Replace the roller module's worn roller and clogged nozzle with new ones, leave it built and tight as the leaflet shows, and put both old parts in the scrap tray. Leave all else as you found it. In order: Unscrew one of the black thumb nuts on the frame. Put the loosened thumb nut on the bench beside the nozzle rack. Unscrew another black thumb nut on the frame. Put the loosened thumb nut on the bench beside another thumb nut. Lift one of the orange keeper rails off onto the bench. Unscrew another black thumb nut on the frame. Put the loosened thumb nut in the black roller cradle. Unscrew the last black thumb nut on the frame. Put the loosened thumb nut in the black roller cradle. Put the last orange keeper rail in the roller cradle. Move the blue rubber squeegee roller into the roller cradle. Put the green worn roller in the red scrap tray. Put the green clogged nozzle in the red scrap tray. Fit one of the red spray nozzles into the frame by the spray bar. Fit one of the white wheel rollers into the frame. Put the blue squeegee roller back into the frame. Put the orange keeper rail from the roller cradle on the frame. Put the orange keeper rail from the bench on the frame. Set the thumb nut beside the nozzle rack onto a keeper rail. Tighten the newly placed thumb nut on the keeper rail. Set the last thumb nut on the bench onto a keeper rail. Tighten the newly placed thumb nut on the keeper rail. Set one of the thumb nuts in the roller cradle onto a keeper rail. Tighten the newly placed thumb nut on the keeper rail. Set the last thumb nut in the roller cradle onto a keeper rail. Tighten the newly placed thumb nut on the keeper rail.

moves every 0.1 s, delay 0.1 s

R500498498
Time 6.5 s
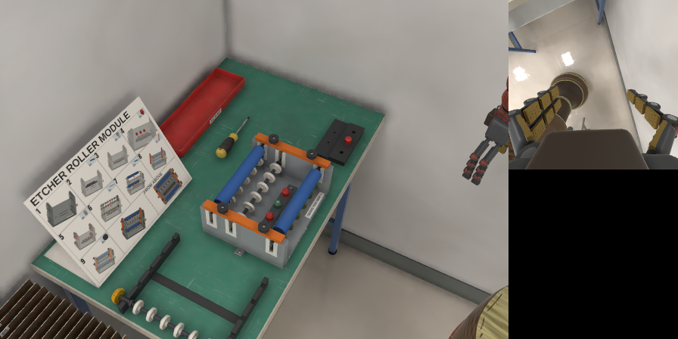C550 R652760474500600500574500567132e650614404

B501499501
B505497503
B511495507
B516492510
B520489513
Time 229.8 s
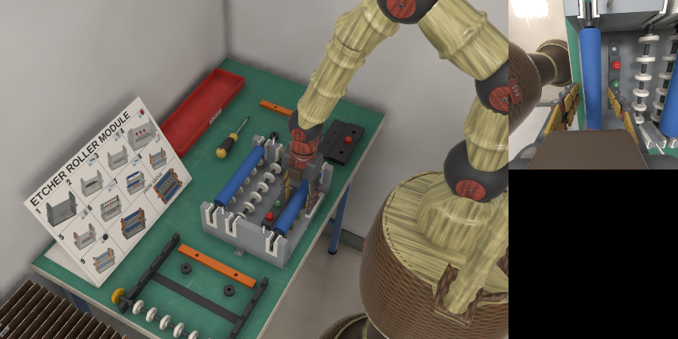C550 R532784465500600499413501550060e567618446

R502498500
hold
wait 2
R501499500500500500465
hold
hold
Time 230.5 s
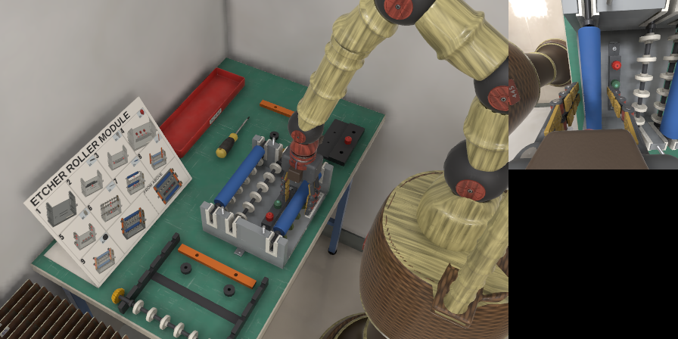C550 R532784465500600499413500550060e566618447

hold
hold
hold
hold
hold
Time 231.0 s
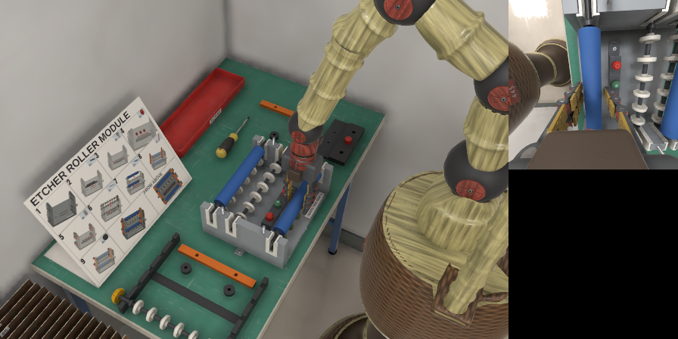C550 R532784465500600500413500550040e566618446

hold
hold
hold
hold
hold
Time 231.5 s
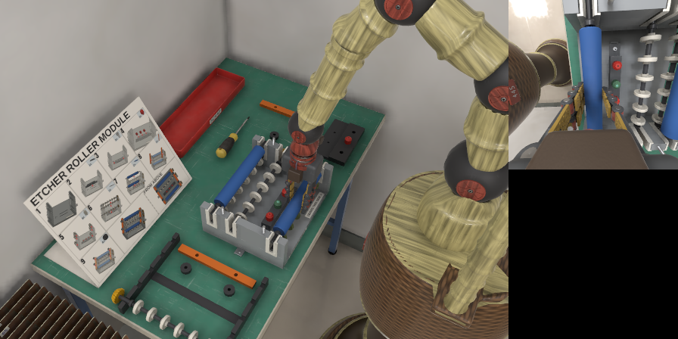C550 R532784465500600499413500550034e566618446

hold
R500493501
R500488501
R500486501
R500486501
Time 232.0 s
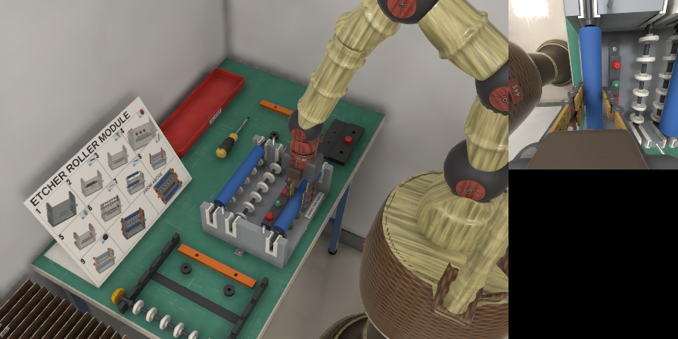C550 R532782465500600499413500550034e567617446

R501486500
R502484500
R502478501
R502472501
R501469500
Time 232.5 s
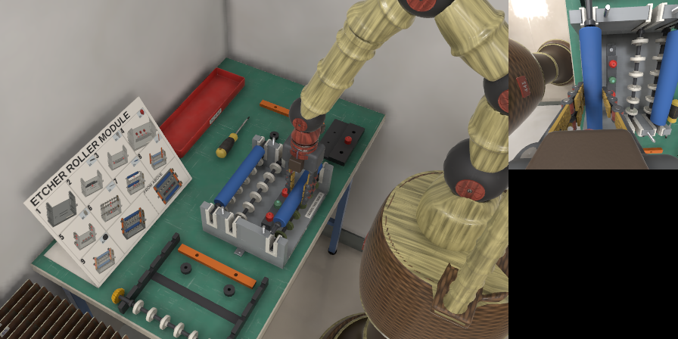C550 R532773466500600500413500550034e573612443

R501472499
R500482500
hold
hold
R501498501
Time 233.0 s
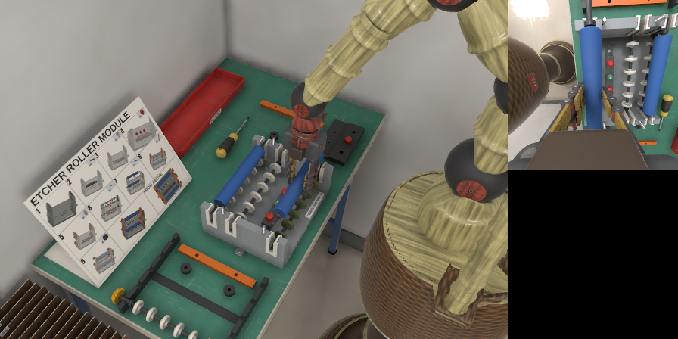C550 R532764465500600499413500550034e580607439

hold
hold
R502497500
hold
hold
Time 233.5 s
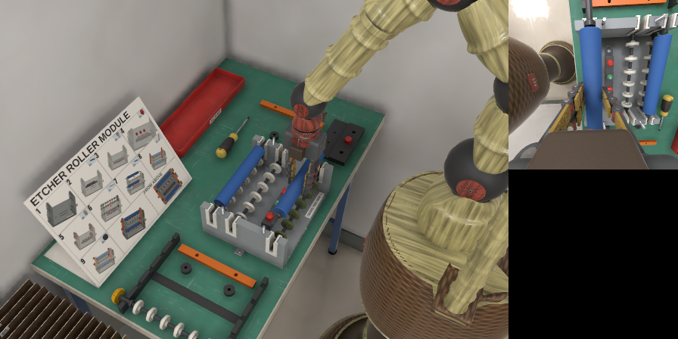C550 R532764465500600500413500550034e581607439

hold
R491498491500508500500
R480498481500516500500
R475498477500518500500
R474498477500518501500
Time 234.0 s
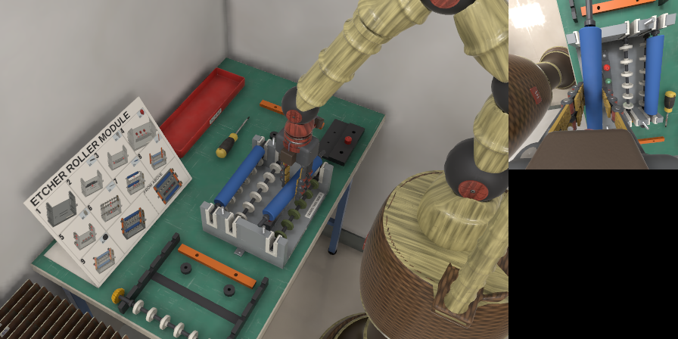C550 R526764460500600500422500562034e578607437

R475498477499519501500
R475497478499519501500
R476498478499519501500
R475498478499519501500
R475497478499519501500
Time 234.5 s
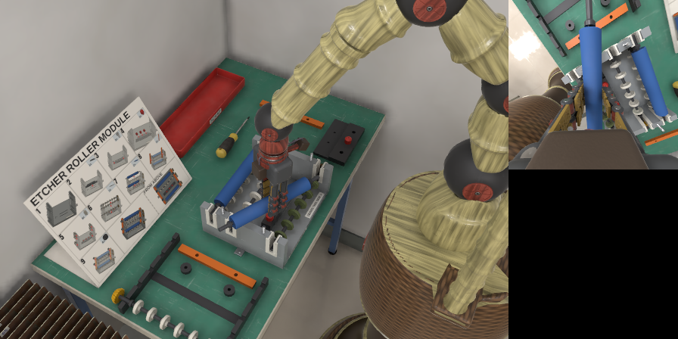C550 R513764449500600500446500584034e570609432

R475497478500519500500
R475498478500519500500
R475498478499518501500
R475498478499518501500
R476497478499519501500
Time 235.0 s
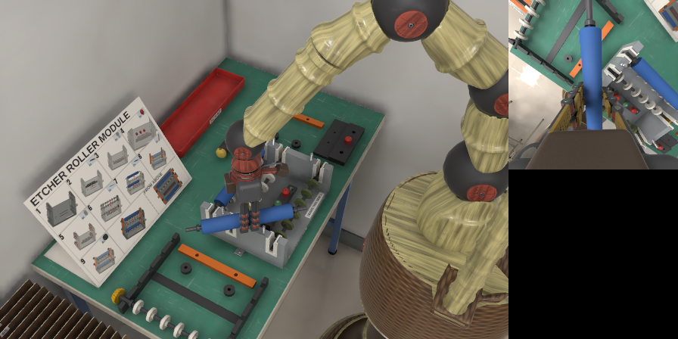C550 R497764435500600501482499598034e562612427

R476497478500519501500
R475497478500519501500
R475497478499519501500
R475499478499518501500
R477506479499515501500
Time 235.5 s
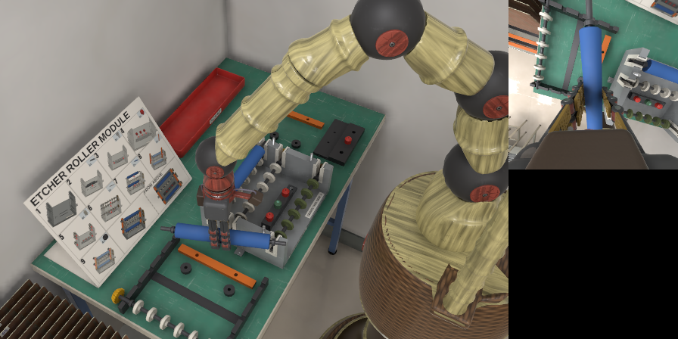C550 R484764424500600501515499599034e554616422

R479514479500513501500
R480519480500512501500
R481519480499511501500
R481518481499511501500
R483519482500510501500
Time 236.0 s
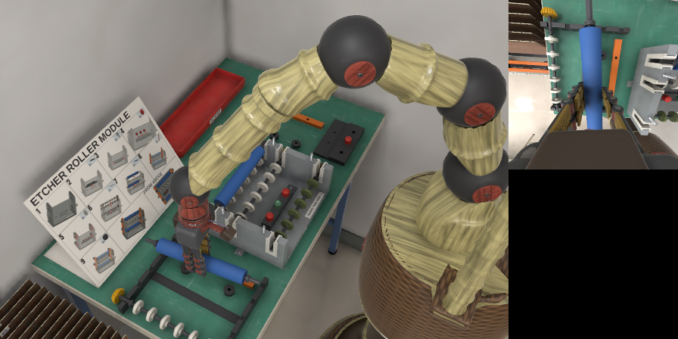C550 R470774411500600501542499591034e542626416

R490527489500506501500
R497534497
R501538501
R502535501
R502520501
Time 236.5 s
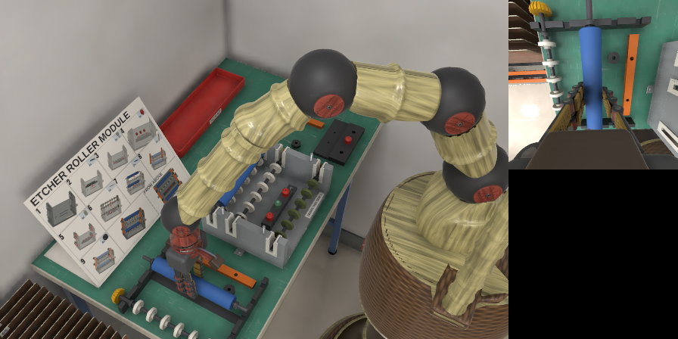C550 R466792407500600501549499587034e531638413

R502504500
hold
hold
R502506501
R501514501
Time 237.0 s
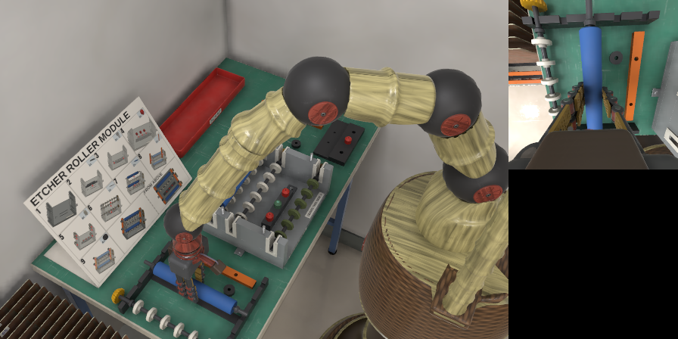C550 R466796407499600501549500587034e529642413

R501513501
R500506500
R502503500
R503502501
R502500501
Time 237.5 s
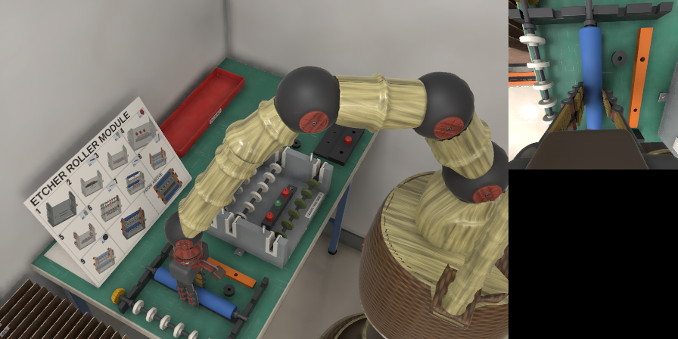C550 R466802407500600501549500587034e526646412

R501499501500500500500
hold
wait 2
R502498500
hold
hold
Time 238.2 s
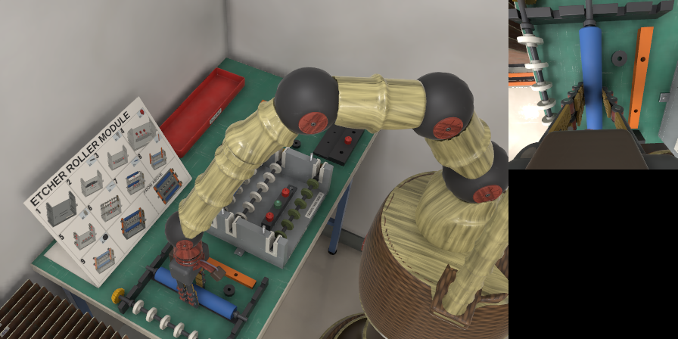C550 R466803407500600501549500587034e526647413

hold
R501499500500500500522
hold
hold
hold
hold
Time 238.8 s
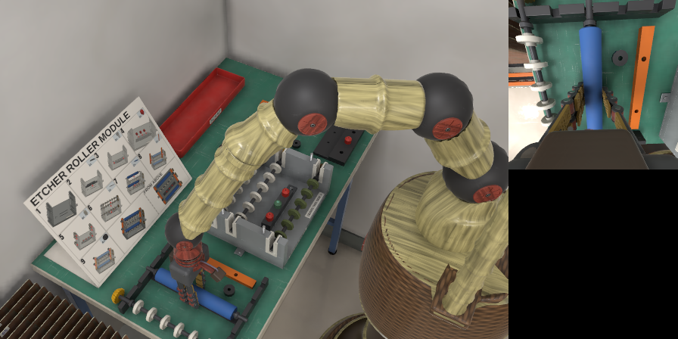C550 R466803407500600501549500587034e526648412

R502498501
R502498501
hold
hold
hold
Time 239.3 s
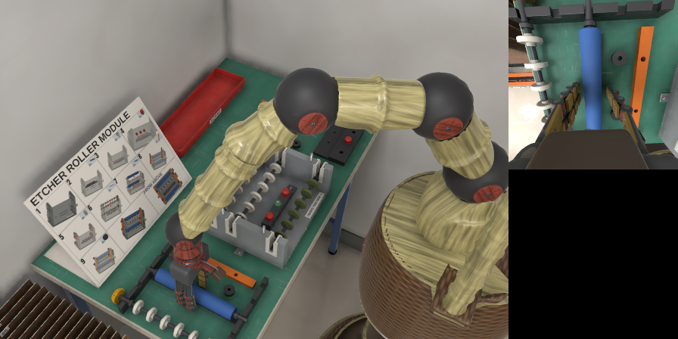C550 R466803407500600501549500587056e526647413

R501484500
R501469501
R501461501
R504464502500499500500
R509469510500494500500
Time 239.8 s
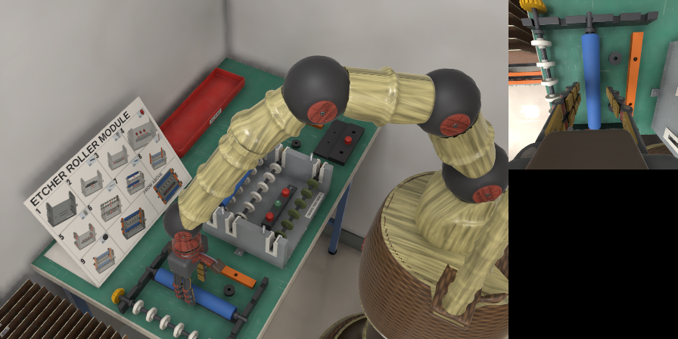C550 R466793407499600501549500587056e530640413

R516473519500488500500
R521474523500486499500
R522474523500486499500
R522474523500485500500
R522474523500485500500
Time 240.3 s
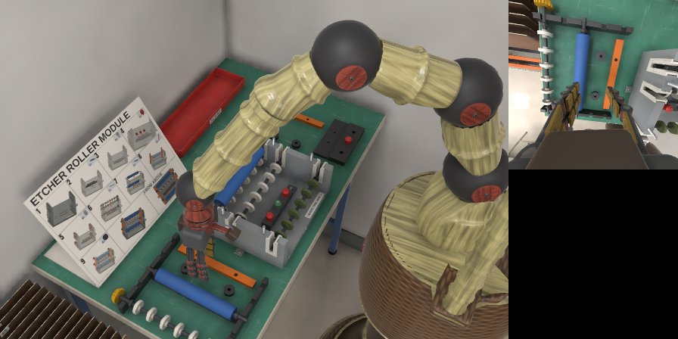C550 R473779415499600500534500594056e541628418

R522474523501486499500
R522476523501485499494
R524485522501484499500
R527494522500483499500
R529499522500482499504
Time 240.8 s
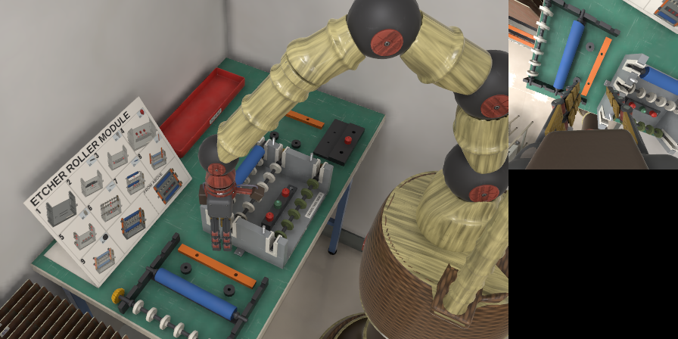C550 R486767428499600500502500600056e553617424

R529498522500482500500
R529498521501482500500
R529499521501482500500
R529499521501482500500
R528499522501482500500
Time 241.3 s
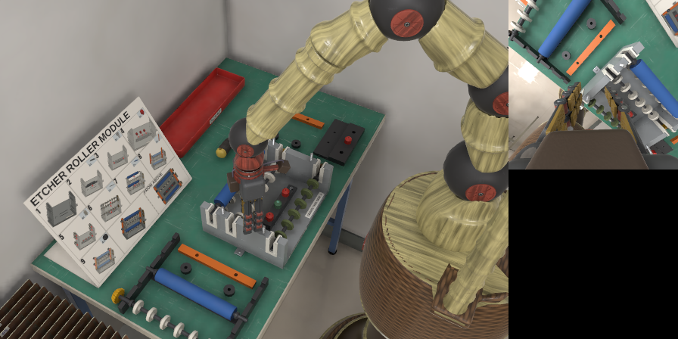C550 R501767440499600500468500595050e562613430

R528498522500481499500
R529500522500481499500
R530508521501482500500
R531517521501482500500
R532521521501482500500
